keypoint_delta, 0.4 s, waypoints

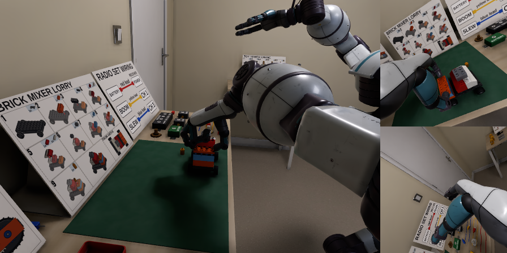R 224 -36 1108, -95 25 -17, -12 22 97, 119, tips 21 -14 152, 30 130 154, 6 130 155. L 55 329 688, 1 100 9, 100 0 -10, 33, tips 24 -22 139, 23 -94 140, 9 -55 81. Base. Camera 414, 1 35 94, 100 -4 0

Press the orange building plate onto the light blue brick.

R500500500t500500500i500500500 L500504500486500502516500499t500497500i501503500m500500500 B500500500
